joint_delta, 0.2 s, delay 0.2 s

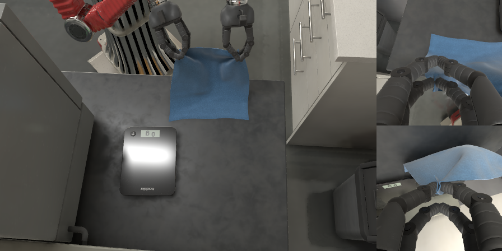R joints 24 4 -38 122 -23 -105 -26, 522 -101 160, 73 -19 -66, 47 83 29, 0, tips 18 -6 147, 18 8 146, -18 4 148, -18 -4 148. L joints 79 28 -84 92 -120 59 -57, 640 23 158, 48 -34 -81, -58 -81 0, 0, tips 18 2 147, 18 -6 148, -18 -13 146, -18 1 147. Torso joints 459. Camera 990 -412 1040, -29 19 -94, 65 76 -5

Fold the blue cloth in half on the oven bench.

R493442510596411473428500t501535474i500453461m500451456r500548457 L557516533548572557479500t500465473i500550455m500548464r500454458 T501
